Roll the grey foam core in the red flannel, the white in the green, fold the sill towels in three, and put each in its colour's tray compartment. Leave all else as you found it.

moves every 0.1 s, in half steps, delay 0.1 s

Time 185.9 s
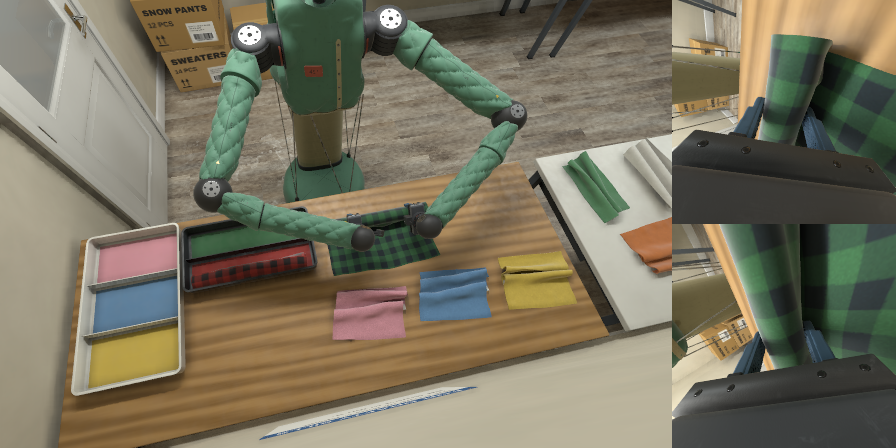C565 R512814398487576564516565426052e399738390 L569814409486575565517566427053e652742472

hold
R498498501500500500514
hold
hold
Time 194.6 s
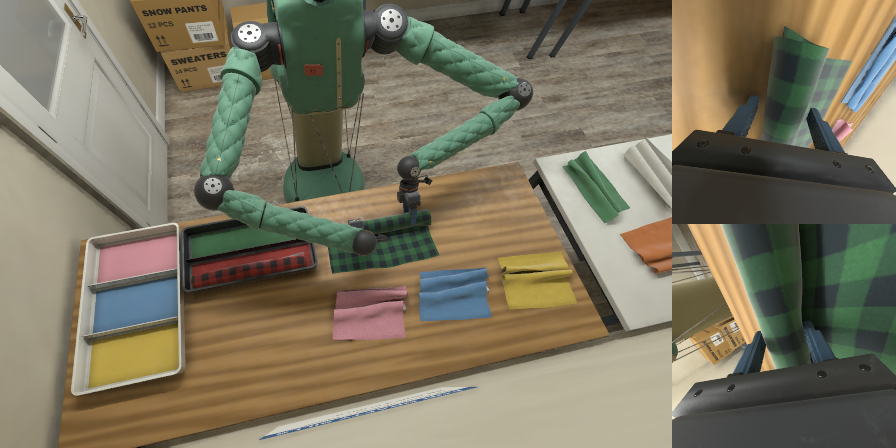C565 R513814391488579560516561422053e402734388 L570814401512583445518444419069e666746502

L498498501
hold
L498498501500500500496
hold
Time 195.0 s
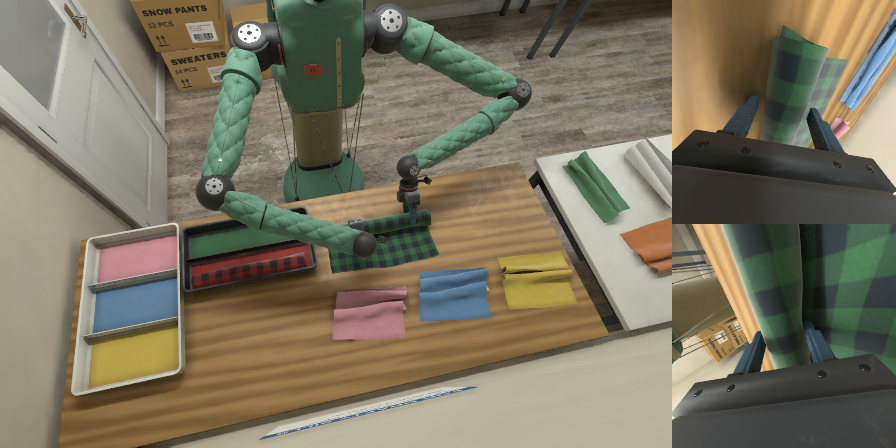C565 R513814391488578562516563424053e403734388 L570813401512581443518442421064e666747503

L498498501500500500496
hold
L499496503500500500496
hold
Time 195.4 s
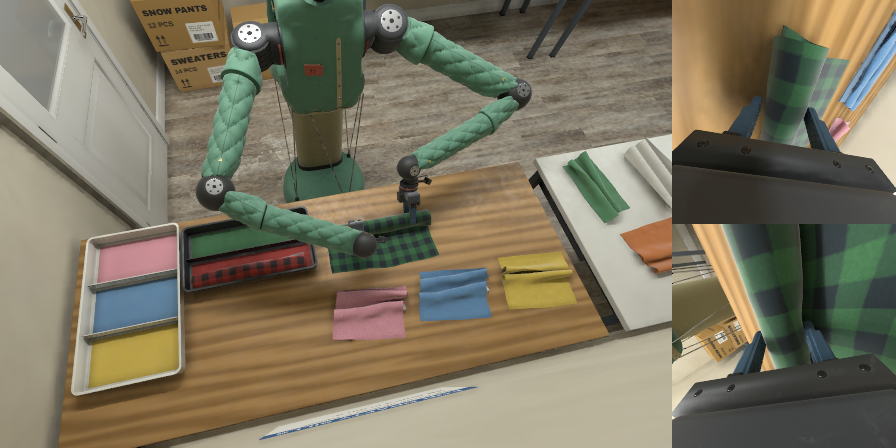C565 R513814391488578562516563424053e403734388 L570814401512581443518442421056e666747503

L498496501500500500496
hold
L496498502499500498496
hold
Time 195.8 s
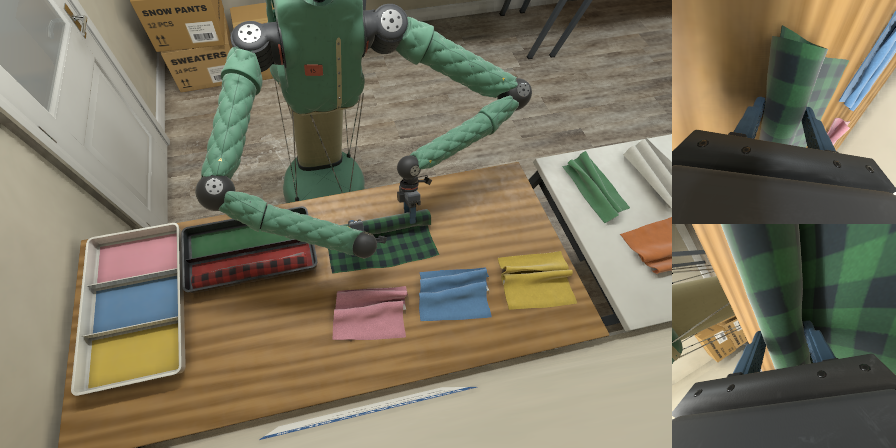C565 R513814391488578562516563424053e403734388 L571813401512581443518442421052e666747503

hold
hold
R498496501500500500517 L498498501500500500496
hold
hold
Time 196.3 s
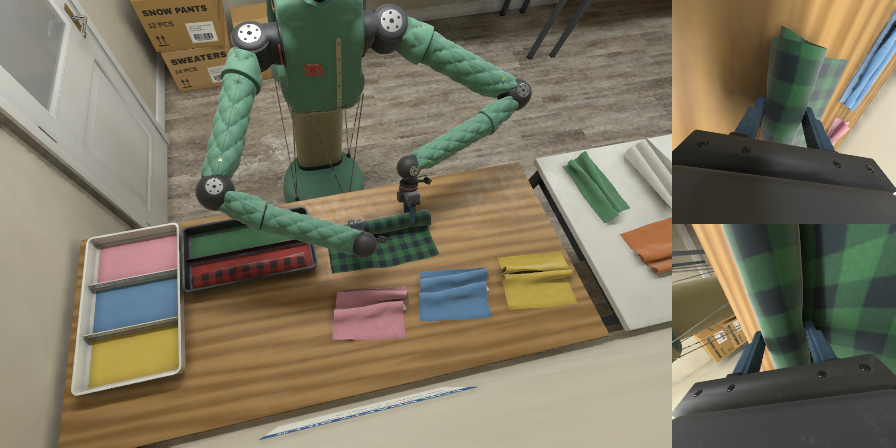C565 R513813391488578561516563424063e403734388 L570814401512581443518442421051e666747503

hold
L498498501503500501500
R496502502496500500500 L498496501507500501500e495508494
R498502501490500498500 L497498499512500503500e494514492
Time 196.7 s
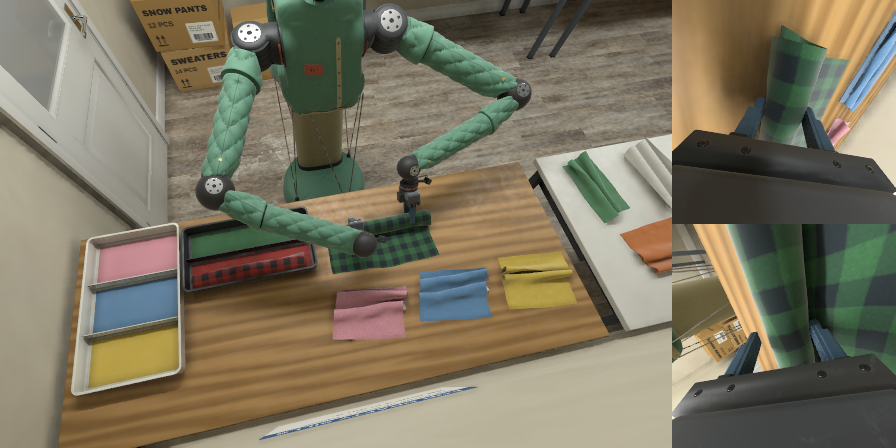C565 R513813390488578561516562424068e403734388 L571814401512582444518443420051e666747502

R497500499483500497500 L499498498520500504500e491516486
R498496496476500496500 L499498498527500505500
R497494495471500494500 L499498498531500505500
R499492494465500492500 L498496496532500507500
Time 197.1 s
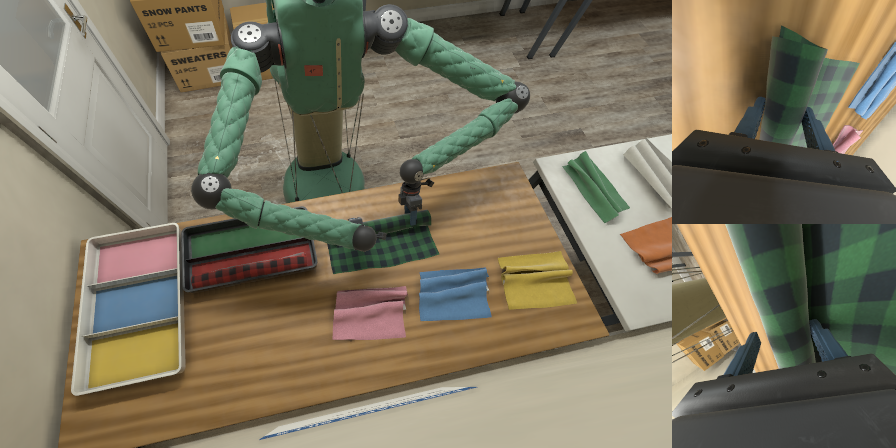C565 R513813390490586550518551416070e400731388 L571814400510590457520456412052e665749501

R499492494464500493500 L499496498529500506500
R499492494464500493500 L497496499529500506500
R497496495468500493500 L499498498529500506500
R498498496471500494500 L500500496532500507500
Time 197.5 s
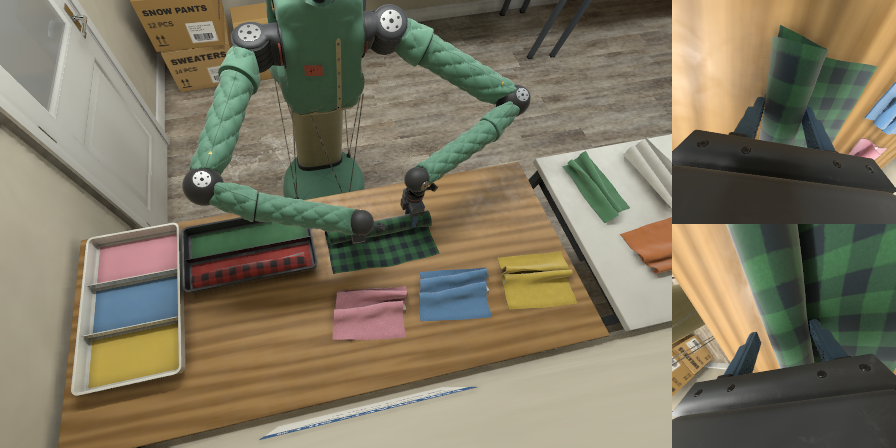C565 R514812388494596527520528406070e396725388 L571814399505597477521476405052e663747495

R499498498472500493500 L500500496532500507500e481498458
R501496497472500493500 L498498496532500507500e480498456
R498498496468500493500 L498498496529500506500
R498498496466500494500 L499498498529500506500
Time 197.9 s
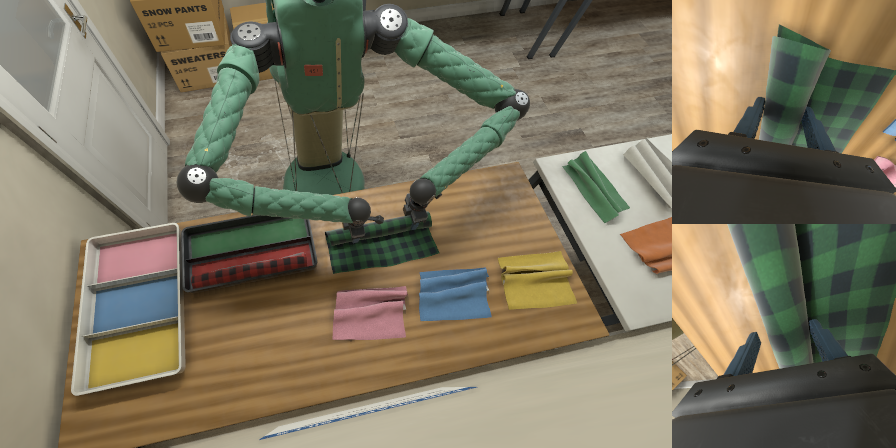C565 R514813387499600507521507402070e394721389 L571814398500600499522499402053e661746489

R498496496468500493500 L499498498529500506500
R500496496471500494500e504490498 L499498498531500505500e475504456
R501496497473500495500 L499498498531502505500e475494452
R501498497471500494500 L498498496531500505500e474496453
